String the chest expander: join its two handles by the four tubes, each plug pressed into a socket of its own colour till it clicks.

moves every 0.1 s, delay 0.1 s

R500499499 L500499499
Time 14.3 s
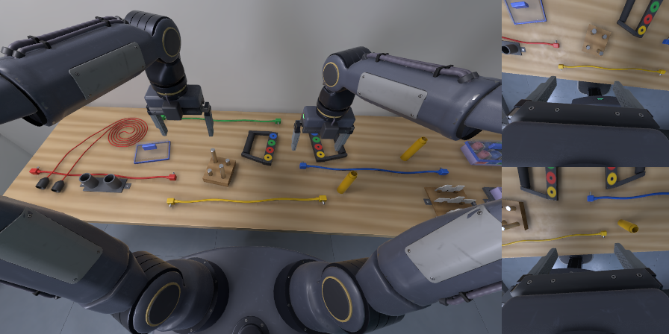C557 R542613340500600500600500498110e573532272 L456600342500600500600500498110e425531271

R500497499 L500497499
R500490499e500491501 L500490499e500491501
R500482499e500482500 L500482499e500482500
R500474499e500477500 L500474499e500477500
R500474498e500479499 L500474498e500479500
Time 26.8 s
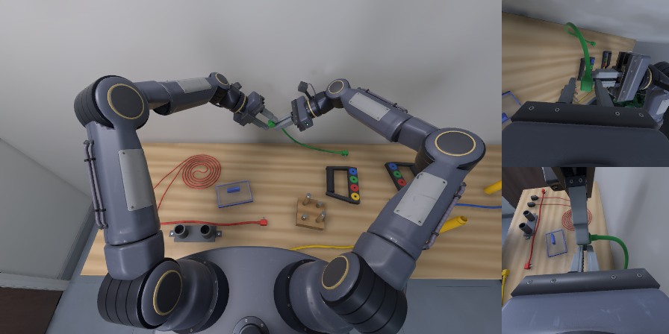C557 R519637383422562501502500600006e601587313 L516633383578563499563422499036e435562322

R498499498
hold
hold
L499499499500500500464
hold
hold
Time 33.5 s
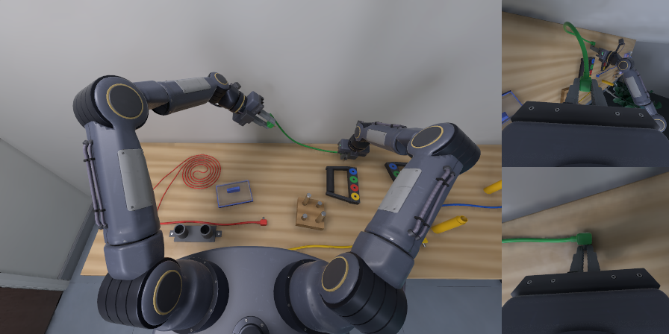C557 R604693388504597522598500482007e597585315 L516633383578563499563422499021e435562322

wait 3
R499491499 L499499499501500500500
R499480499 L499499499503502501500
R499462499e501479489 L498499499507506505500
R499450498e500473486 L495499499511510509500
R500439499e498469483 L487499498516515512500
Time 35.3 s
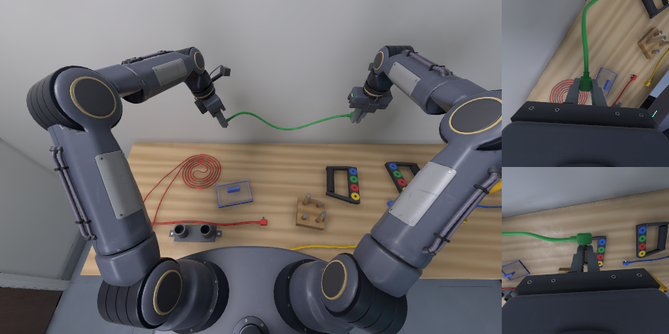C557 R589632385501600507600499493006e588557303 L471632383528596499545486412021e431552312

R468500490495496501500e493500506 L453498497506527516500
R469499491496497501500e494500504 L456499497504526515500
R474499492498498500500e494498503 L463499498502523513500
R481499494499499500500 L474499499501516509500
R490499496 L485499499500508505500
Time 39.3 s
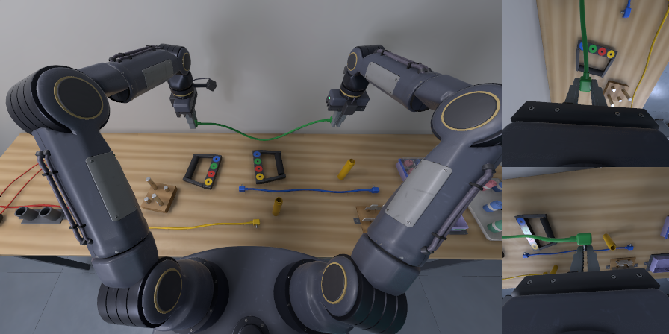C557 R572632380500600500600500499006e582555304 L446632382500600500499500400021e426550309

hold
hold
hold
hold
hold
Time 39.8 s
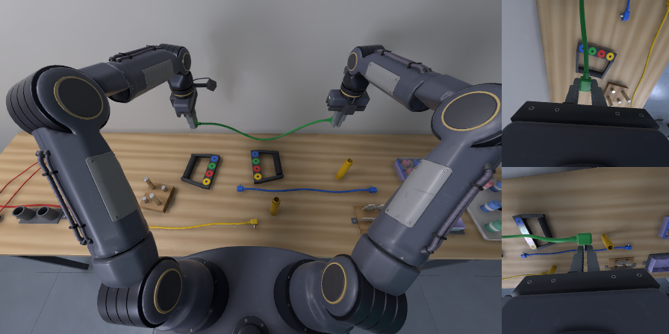C557 R572632380500600500600500498006e583555304 L447632382500600500499500400021e428550309

hold
hold
R500499499500496503500 L501499498500501500500
R500499499501490506500 L502499497500502500500
R500499500502481510500 L504499495500503500500
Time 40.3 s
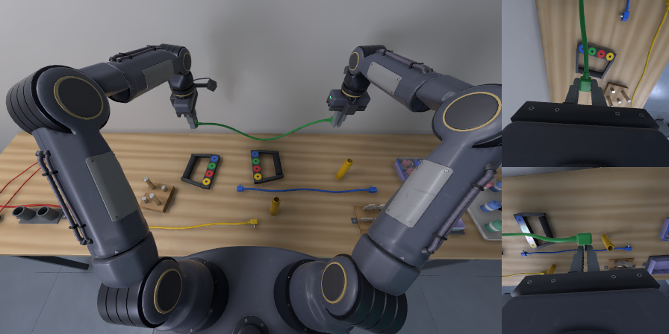C557 R572632380499600500600501501006e584555304 L447632382500600500498500400021e428550309

R500499500503474515500 L506499493500504500500
R500502501505470518500 L508499492500505500500
R501505501508469519500 L508500492500505500500
R500509501510469518500 L507502492500505500500
R500513500512468519500 L507507492500506499500
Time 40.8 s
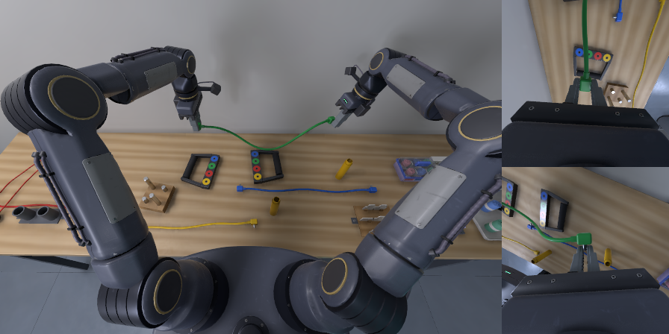C557 R572633381470595501583526549006e593561303 L451632379500600500490500400021e428549308

R500516500514469519500 L508521492500506499500
R500516500517470519500 L507536493500505500500
R500516501519473518500 L505548494501504500500
R500516500520474518500 L504555495501503500500
R499516500521475518500e519546502 L502557496
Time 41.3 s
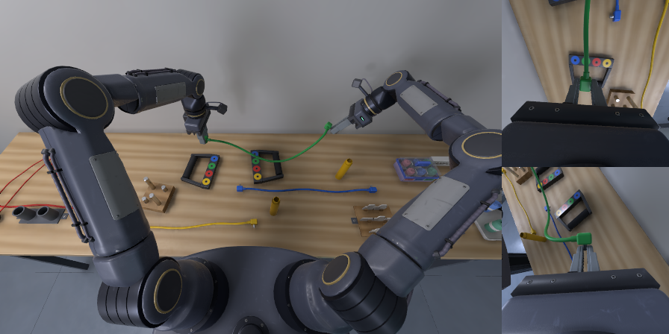C557 R572641382442581501540527587006e606577303 L454646376500600500482500402021e428551311

R499516499521478517500e515544502 L501554498500501500500
R500514498518483513500e510535501 L499544498
R499509498512489508500 L499531498
R498504499506495504500 L499516499
L499507499
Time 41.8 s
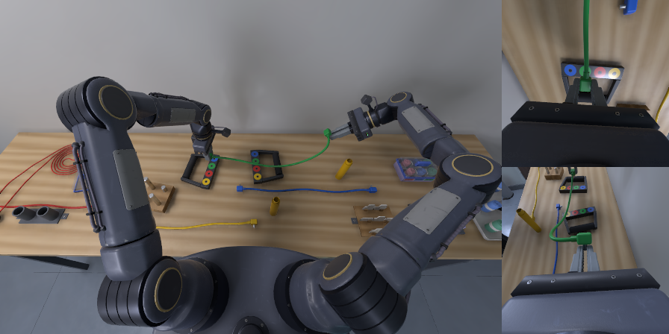C557 R572648382423563501503502600006e613596304 L455671375500600500480500402021e430562320

L499501500
L499500499
hold
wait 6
L499502499
L499505499
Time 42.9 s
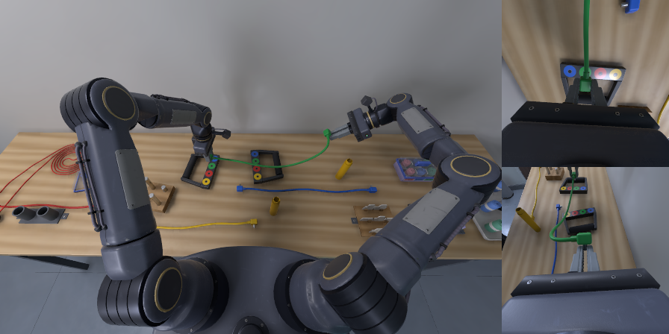C557 R572649382422562501502500600006e613597304 L455673375500600500480500402021e430563321

L498511499
R499499498500499500500 L498514499
L499516499
L499516499
L499514499
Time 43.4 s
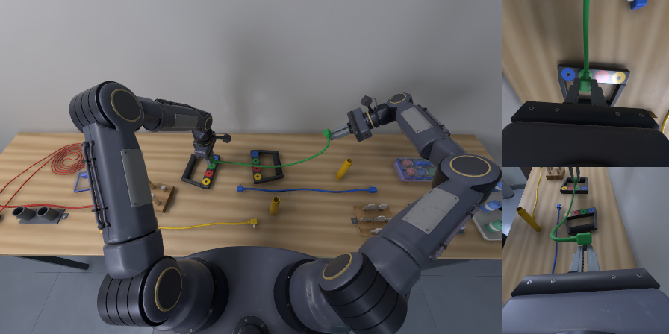C557 R572649382422562501501500600006e613597304 L454680375500600500480500402021e430566323

R500499499 L499511499
L499511499
L499511499
L500511499500500499500
L500512499
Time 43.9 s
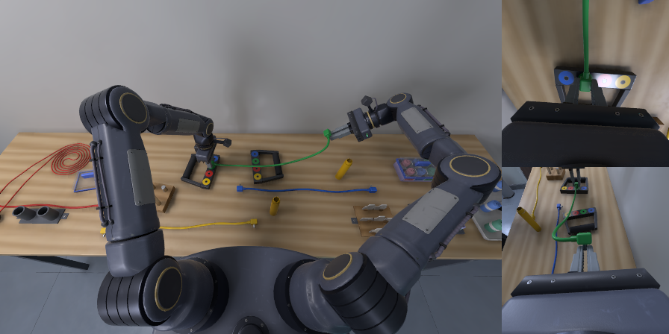C557 R572649382422562501501500600006e613597304 L454685375500600500480500402021e431570326

L500511499
hold
hold
hold
L500513499
L500516499
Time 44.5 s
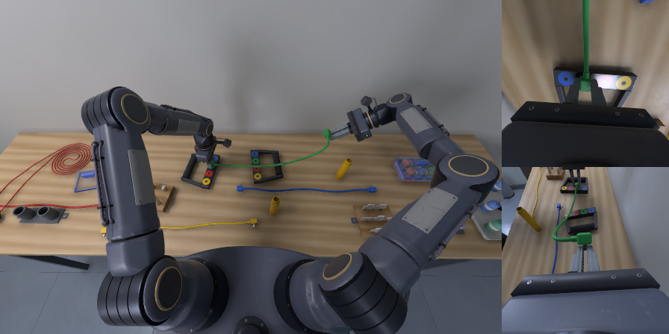C557 R572649382422562501501500600006e612597305 L454686376500600500480500402021e431571327

L500519499
L500520499
L500521499
L499500501500500500500
hold
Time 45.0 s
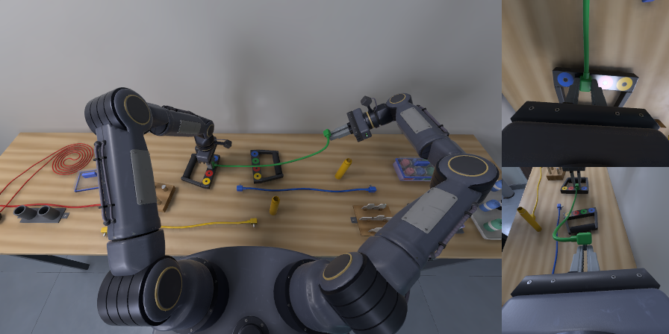C557 R572649383422562501501500600006e612597306 L454687377499600500480500402021e431572329

hold
hold
hold
hold
L499500502
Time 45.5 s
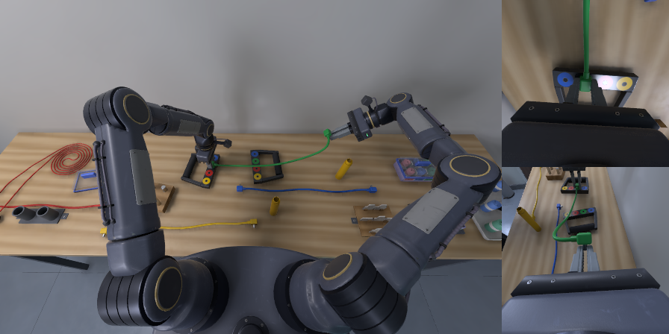C557 R572649382422562501501500600006e613597304 L454687376499600500480500402021e431571327

L499500508
R495500499500501500500 L496500519
R490500499500502500500 L491500527
R479499498500504499500 L479500530500498499500
R467498497500506499500 L467500529500497500500
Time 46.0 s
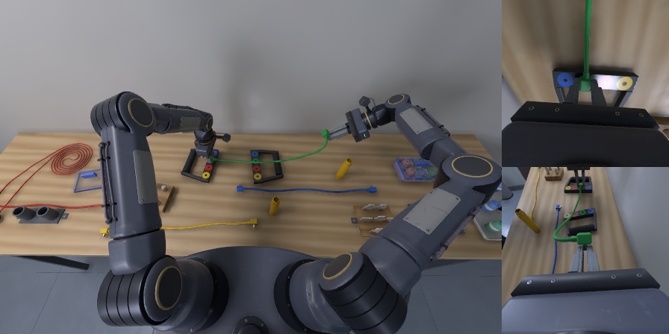C557 R570649382422562502503500600006e613596304 L452687384499600500480500402021e431576329

R458498496500508499500 L459500522500497500500
R455499496500510499500 L455500514500496500500
R453499496500510499500 L452500507500496500500
R453498496501510499500 L453500502500496500500
R453498496501510500500 L454500499500496500500
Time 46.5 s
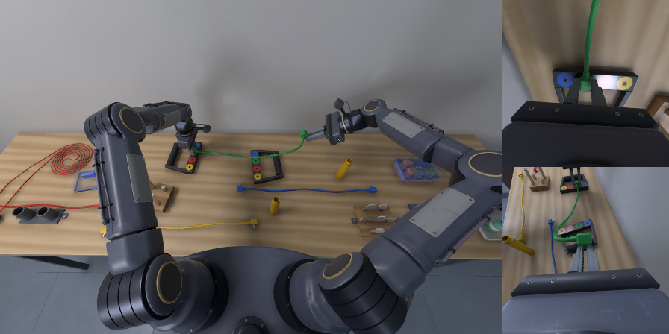C557 R548649380424564514519500598006e613588300 L430687394499600500487500401021e422583330

R452499496500510500500 L453500499500496500500
R454499496500510500500 L454500499500496500500
R454499496501510501500 L454500500501496500500
R457498497501509501500 L457500499501496500500
R461499497501508501500 L461500500500496500500
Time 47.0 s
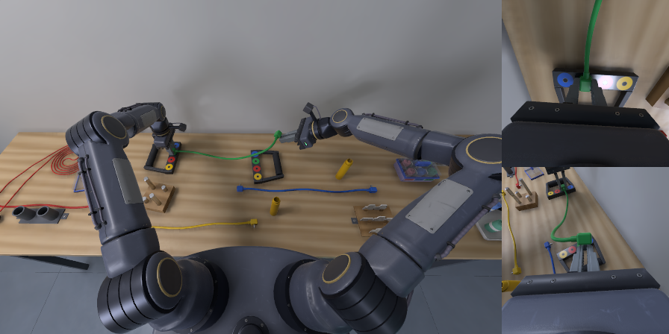C557 R524649379428563528537500593006e608580303 L406687394500600500494500400021e412587327

R472498498500506501500 L472500500
R483499498500504501500 L483500499
L493500499
L498500499
R501499499
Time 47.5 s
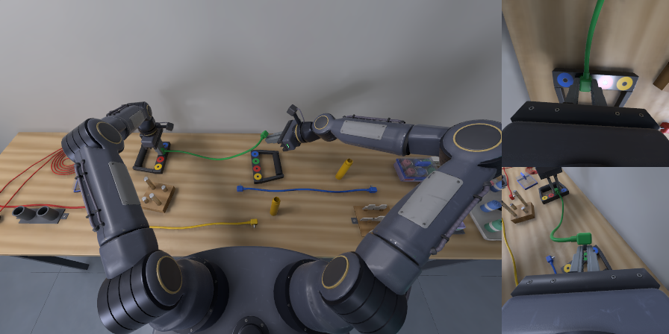C557 R513649378430563534544500590006e601575307 L395687394500600500497500400021e407591326

R500499499
hold
L501500499500499500513
hold
L501500499500500500500
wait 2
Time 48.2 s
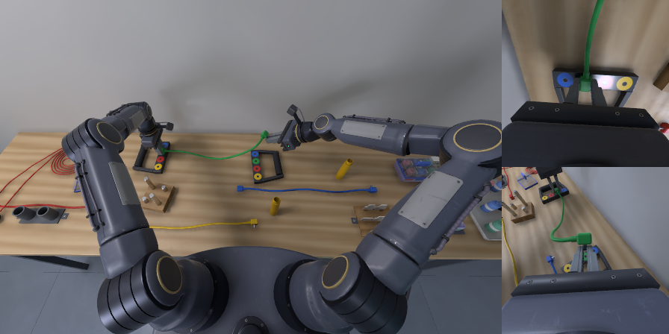C557 R513649378430563534544500590006e601575307 L396687394500600500498500400021e407591326

L500499499
hold
L500498499
L500491499
L501479499
L501464499
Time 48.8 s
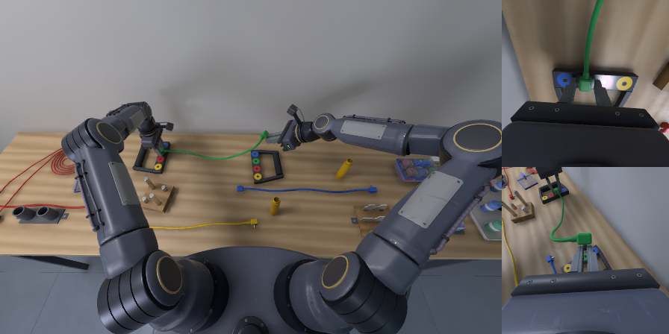C557 R513649378430563534544500590006e601575307 L396686394500600500497500400034e407591325

L501449499
L509441499499497498500
L522438497498493495500
L539438496495488492500
L555438494492483488500
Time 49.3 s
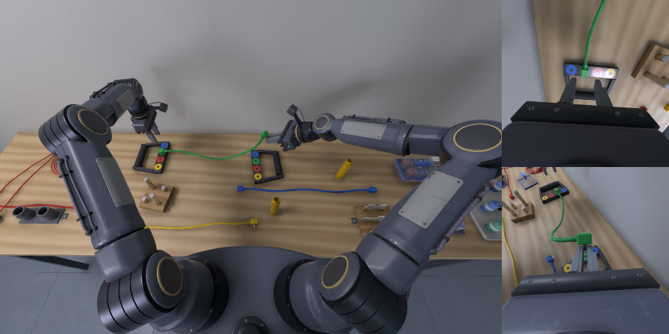C557 R513649378430563534544500590006e601575307 L400661394503600499502499400034e409576321

L566444494490480486500
L570454493488478486500
L571469493487478487500
L570485493486479487500
L570496492485480487500
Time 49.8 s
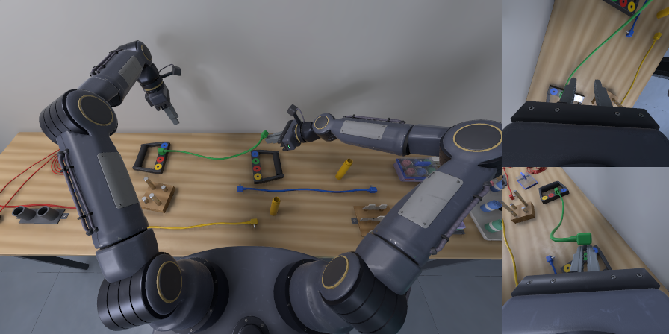C557 R513649378430563534544500590006e601575307 L432635391527595487534478408034e418568321

L569500493484480488500
L569500492483481489500
L569499493481481489500
L569499493480482489500
L568500493480483490500
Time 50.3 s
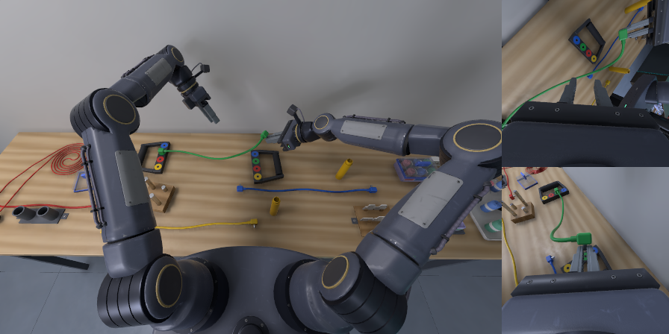C557 R513649378430563534544500590006e601575307 L465634388550583476553448433034e427572326

L566504491482485492500
L563509489484488493500
L554514487488492495500
L541519486494496497500
L528518488498498499500
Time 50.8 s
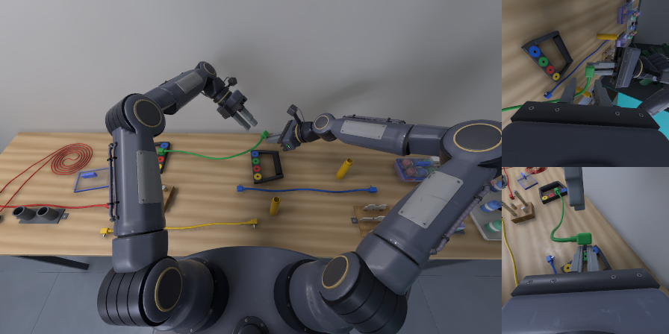C557 R513649378430562534544500590006e601575307 L501638383569564466556423470034e436579331

L516513491
L509508494
L504504496
hold
hold
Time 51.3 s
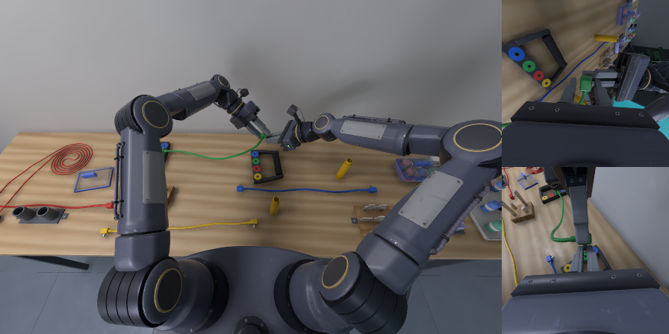C557 R513649378430562534544500590006e601575307 L511645379571562466556422473034e439580332

hold
L499499499500500500466
hold
hold
hold
hold
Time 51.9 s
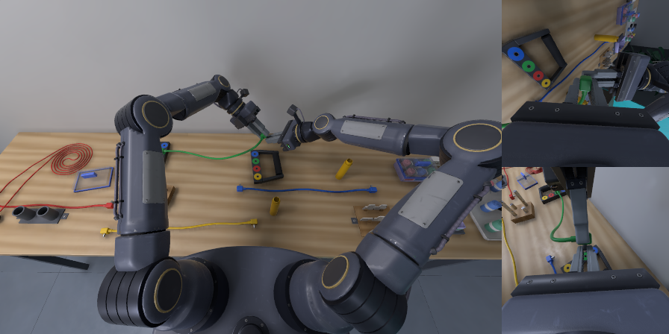C557 R513649378430562534544500590006e601575307 L511644379571562466556422473021e439580332

hold
hold
L499500499
hold
hold
R500499499501500500524
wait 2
R500498498500500500500 L499499499500500500500
hold
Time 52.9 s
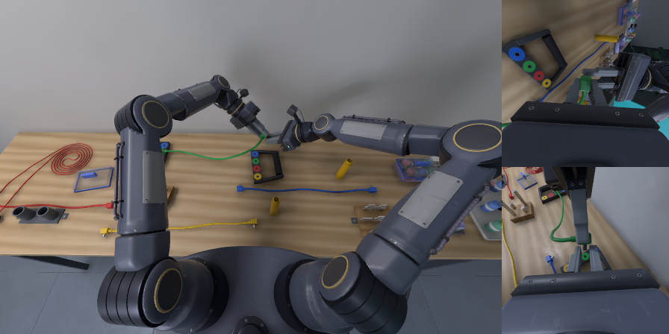C557 R513649378430562534544500590022e601575307 L510645379571562466556422473021e438580332

hold
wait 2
R503496497
R509491494
R515486491
R519483489498501500500
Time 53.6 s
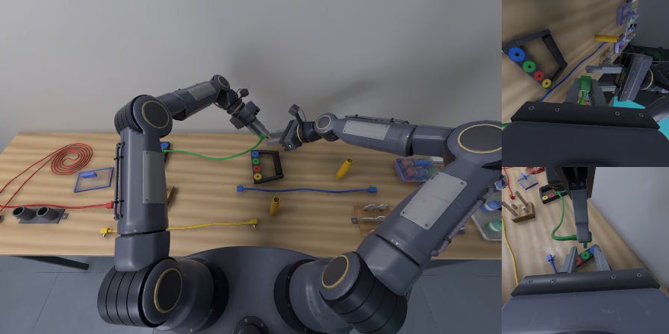C557 R515647377430562534544500590030e602574305 L511645379571562466556422473021e439580332

R523483488493504498500 L498499499504503502500
R525487487486509495500 L497499500510506504500
R527490485480514491500 L495499500517511508500
R531490483475520488500 L493499500523517512500
R535488482474524486500 L491499500527522514500
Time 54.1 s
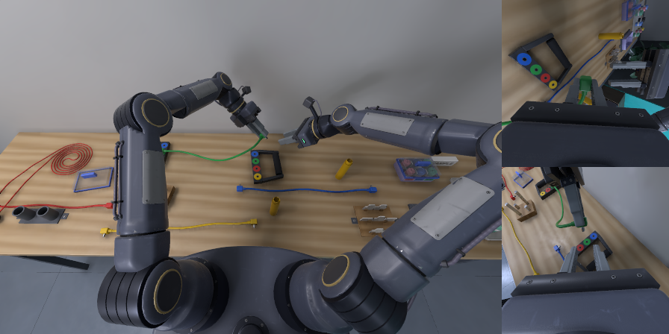C557 R527641371438573530555512583030e600560295 L509645380564570469557430458021e440577331

R537488481474526485500 L491499501527525516500
R537489480476528484500 L491499501524526517500
R536490481478529483500 L491499502522527519500
R535490481481529482500 L491503501519528519500
R535490482484529481500e485491498 L492509501517528520500
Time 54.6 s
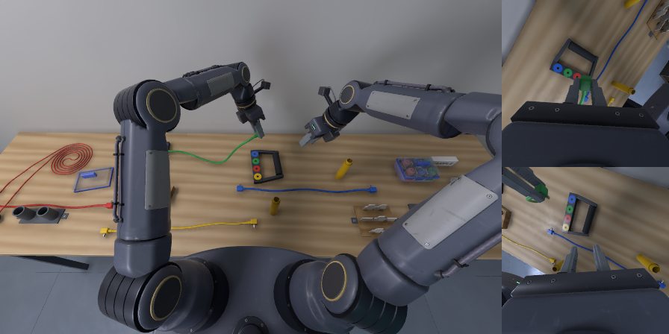C557 R546635362471595514589521539030e584543287 L505645381530594486541474413021e450565325

R531492484487525483500 L493523501513524518500
R522495488492518487500 L495537500508517513500
R512497493495511492500 L496549499504510507500
R504498496498505496500 L497550499502504503500
L498542499
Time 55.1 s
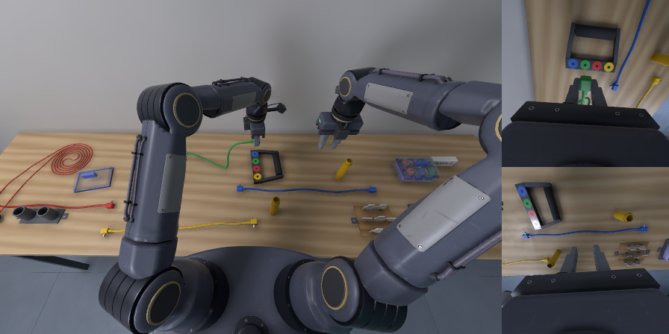C557 R559631355499600501600501499030e578540286 L502659382501600500509500400021e460567325

L499529499
L499516499
L500507499
hold
hold
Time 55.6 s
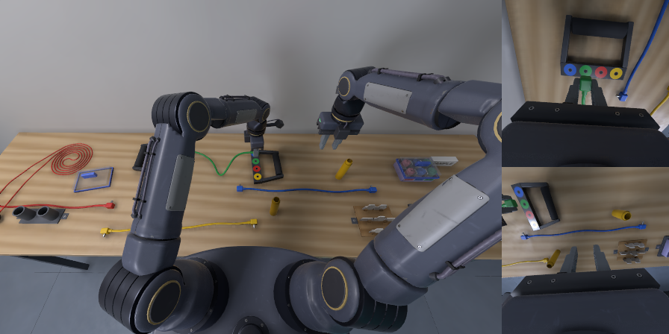C557 R560631355500600500600500498030e578539286 L502674382500600500509500400021e462573328

hold
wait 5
L499502499
L499505498
L499511498
L500515498
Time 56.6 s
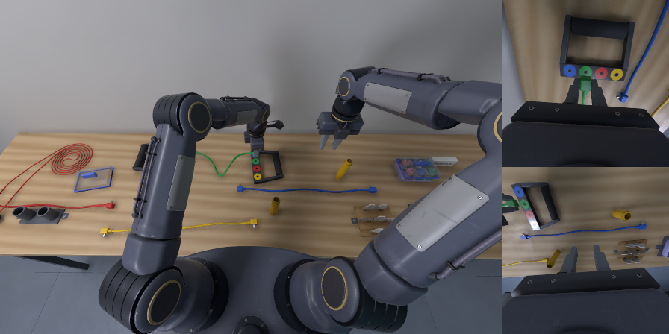C557 R560631355500600500600500499030e578539286 L502675381500600500509500400021e462574328

L500517499
L499515499
L499513499
L499511499
L499511499
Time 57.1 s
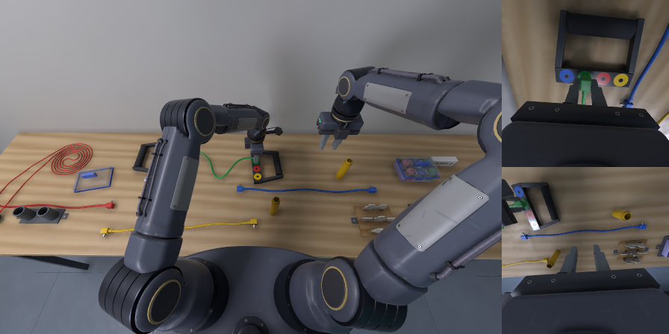C557 R560631355500600500600500499030e578539286 L502683381500600500509500400021e464579330

L499511499
L499511499
L499513499
L499511499
L499511499
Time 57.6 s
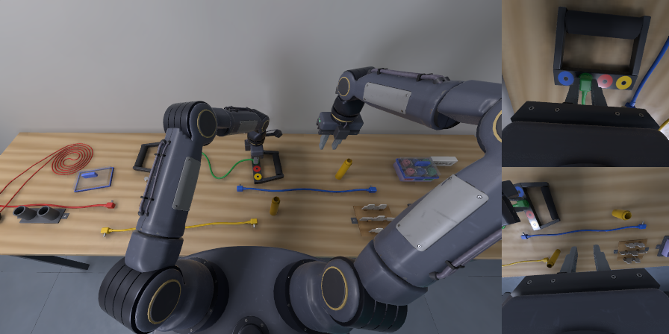C557 R560632355500600500600500499030e578540287 L502686382500600500509500400021e464581332

hold
hold
L499514499
L499517499
L499521499
L499522499
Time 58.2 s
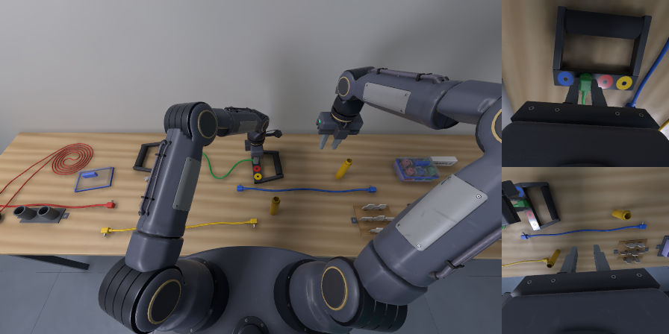C557 R560632356500600500600500499030e578540288 L503687382500600500509500400021e464582332

L499521499
L500500501
hold
hold
hold
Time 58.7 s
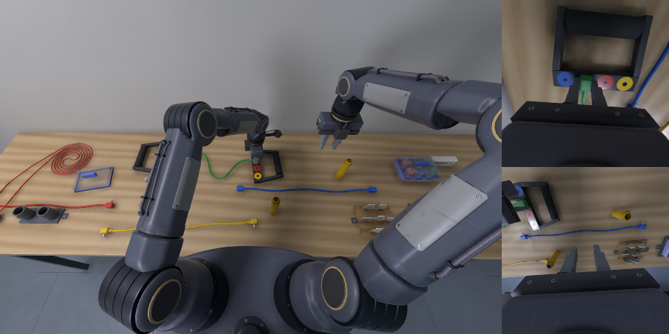C557 R560632355500600500600500499030e578540286 L502687382500600500509500400021e464582331

hold
L500500498500500500511
hold
hold
hold
hold
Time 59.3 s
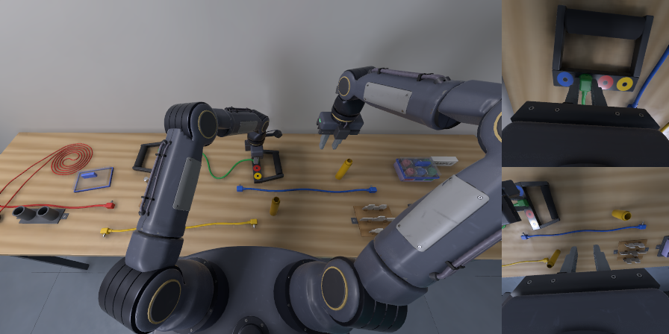C557 R560631355500600500600500499030e578539286 L502687382500600500509500400023e464582331

hold
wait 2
L499495499
L499485499
L499471499
L499456498
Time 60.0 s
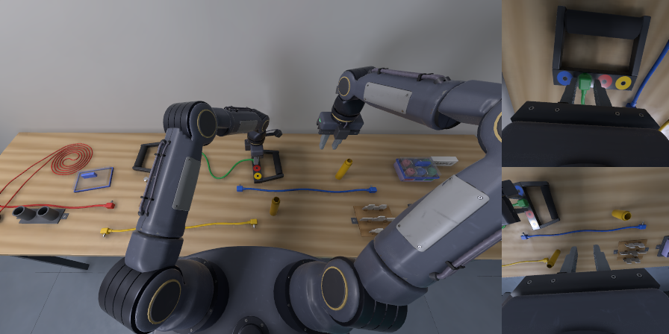C557 R560631355500600500600500499030e578539286 L502685382500600500509500400032e464580331

L496443497500498500500
L487437494500491500500
L476437489500482500500
L462438483500472500500
L452439478499465500500
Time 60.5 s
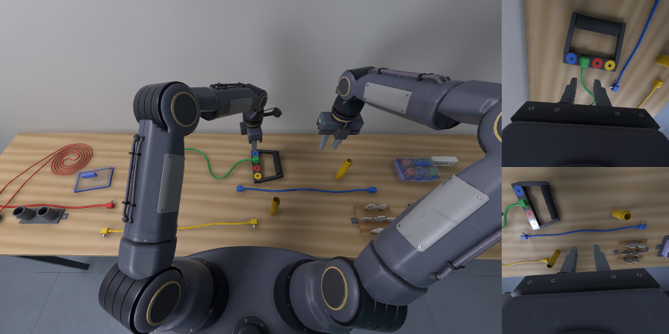C557 R560631355500600500600500499030e578539286 L498657380500600501521501402032e457562322

L447445475499461500500
L447456475499460500500
L447472475499460500500
L447487476499460500500
L446496476500460501500
